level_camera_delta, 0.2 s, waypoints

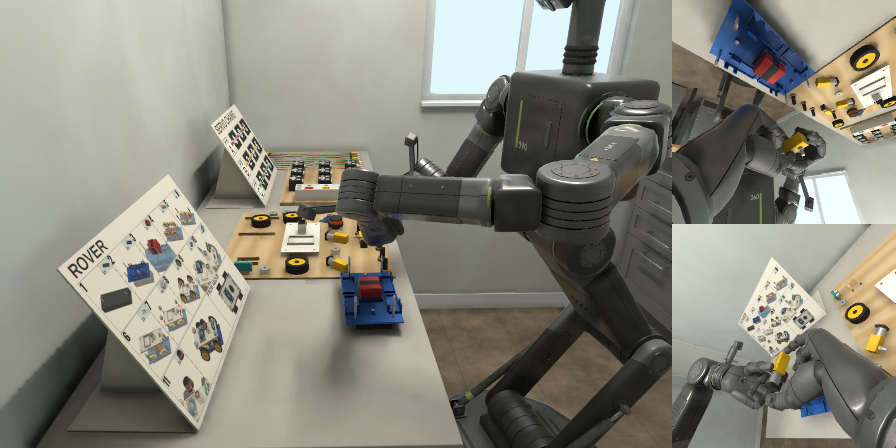R 83 352 960, -15 0 -99, -96 26 15, 50, tips 15 3 124, 14 91 126, 6 44 71, -10 41 62, -22 39 56. L 79 352 938, 15 -3 99, -26 -97 1, 6, tips 15 -31 124, 15 -60 126, 6 -44 65, -10 -41 57, -21 -41 52. Base. Camera 551, 0 38 93, 100 0 0

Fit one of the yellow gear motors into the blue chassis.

R503500530502498499496t500505500i500496500m500500503r500499504l501500503 L498502483496504501494t501491497i502510497m500500498r500499499l500500499 B500500500
